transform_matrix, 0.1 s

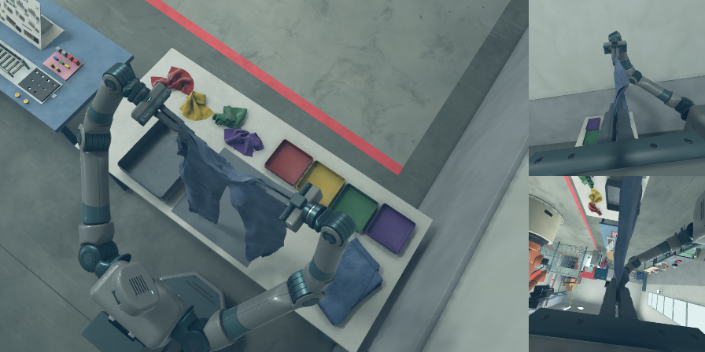R 534 -145 1881, 4 93 -36, -100 2 -5, 5. L 536 133 1848, 5 -93 -35, -100 -4 -1, 5. Base. Camera 205 -327 2976, 30 16 -94, 59 -80 5
right matrix: 0.044 -0.998 0.036 0.534 -0.366 0.017 0.930 -0.145 -0.930 -0.054 -0.365 1.881; gripper: 0.005
left matrix: 0.003 -0.999 0.045 0.536 -0.354 -0.043 -0.934 0.133 0.935 -0.013 -0.354 1.848; gripper: 0.005
base: 0.000 0.000 0.000

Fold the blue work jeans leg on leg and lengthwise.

right matrix: 0.055 -0.998 0.024 0.519 -0.373 0.001 0.928 -0.151 -0.926 -0.060 -0.373 1.890; gripper: 0.007
left matrix: 0.007 -1.000 0.019 0.518 -0.474 -0.020 -0.880 0.137 0.881 -0.003 -0.474 1.880; gripper: 0.007
